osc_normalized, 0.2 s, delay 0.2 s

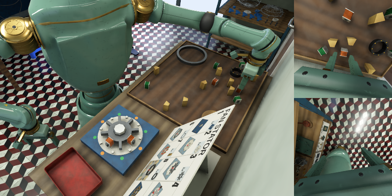R 247 -350 664, 0 0 -100, -50 -87 0, 110. L 528 520 883, 0 0 -100, -48 87 0, 37. Base. Camera 863 -155 1491, -57 33 -75, 48 88 1

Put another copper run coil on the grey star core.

[0.000, 0.000, 0.000, 0.000, 0.000, 0.000, -1.00, -0.011, 0.007, -0.059, 0.000, 0.000, 0.000, 0.33, 0.000, 0.000, 0.000]
